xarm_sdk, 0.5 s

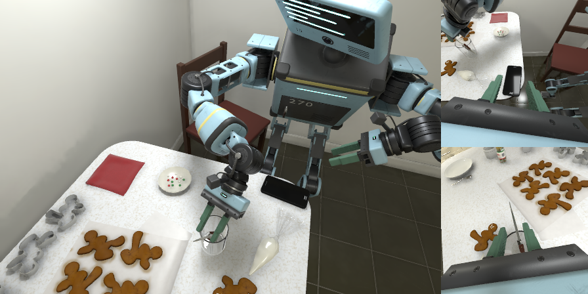R 748 -228 121, 69 -25 -68, -33 -94 1, 34. L 458 56 209, 0 -77 -64, -97 16 -20, 50. Camera 1030 -127 722, -68 -19 -70, -30 95 4
right.set_servo_cartesian([747.8, -228.0, 120.6, 179.5, -47.3, -19.0])
right.set_gripper_position(265)
left.set_servo_cartesian([458.4, 56.3, 208.8, -162.8, -48.0, -112.6])
left.set_gripper_position(389)

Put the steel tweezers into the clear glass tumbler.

right.set_servo_cartesian([715.4, -219.4, 150.2, 179.1, -46.1, -17.6])
right.set_gripper_position(311)
left.set_servo_cartesian([458.6, 56.3, 209.0, -162.8, -48.0, -112.6])
